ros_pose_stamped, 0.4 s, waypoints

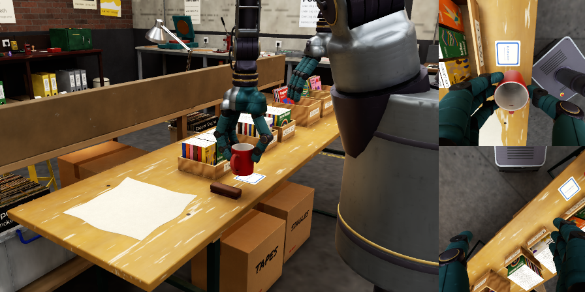R 722 -89 289, 0 0 -100, 0 100 0, 202, tips 0 -119 232, 37 116 235, 0 116 235, -37 116 235. L 515 284 133, 0 0 -100, -71 -70 0, 71, tips 0 50 232, 37 -32 235, 0 -49 235, -37 -32 234. Camera -665 612 580, 92 -19 -33, -20 -98 1
right_pose: {position: {x: 0.7219, y: -0.0895, z: 0.2890}, orientation: {x: 0.000, y: -1.000, z: 0.001, w: 0.001}}
right_gripper: {position: 0.2017}
right_thumb: {thumb_x: 0.0000, thumb_y: -0.1191, thumb_z: 0.2321}
right_index: {index_x: 0.0368, index_y: 0.1164, index_z: 0.2347}
right_middle: {middle_x: 0.0000, middle_y: 0.1164, middle_z: 0.2347}
right_ring: {ring_x: -0.0368, ring_y: 0.1164, ring_z: 0.2347}
left_pose: {position: {x: 0.5150, y: 0.2838, z: 0.1328}, orientation: {x: 0.923, y: -0.386, z: 0.003, w: 0.001}}
left_gripper: {position: 0.0711}
left_thumb: {thumb_x: 0.0000, thumb_y: 0.0503, thumb_z: 0.2316}
left_index: {index_x: 0.0368, index_y: -0.0320, index_z: 0.2346}
left_middle: {middle_x: 0.0000, middle_y: -0.0491, middle_z: 0.2346}
left_ring: {ring_x: -0.0368, ring_y: -0.0322, ring_z: 0.2343}

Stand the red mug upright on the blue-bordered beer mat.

right_pose: {position: {x: 0.7224, y: -0.0899, z: 0.2888}, orientation: {x: 0.000, y: -1.000, z: 0.000, w: 0.001}}
right_thumb: {thumb_x: 0.0000, thumb_y: -0.1190, thumb_z: 0.2321}
right_index: {index_x: 0.0368, index_y: 0.1163, index_z: 0.2347}
right_middle: {middle_x: 0.0000, middle_y: 0.1163, middle_z: 0.2347}
right_ring: {ring_x: -0.0368, ring_y: 0.1163, ring_z: 0.2347}
left_pose: {position: {x: 0.5635, y: 0.2491, z: 0.1241}, orientation: {x: 0.923, y: -0.385, z: 0.002, w: -0.002}}
left_gripper: {position: 0.0562}
left_thumb: {thumb_x: 0.0000, thumb_y: 0.0341, thumb_z: 0.2284}
left_index: {index_x: 0.0369, index_y: -0.0241, index_z: 0.2325}
left_middle: {middle_x: 0.0000, middle_y: -0.0392, middle_z: 0.2325}
left_ring: {ring_x: -0.0369, ring_y: -0.0255, ring_z: 0.2320}
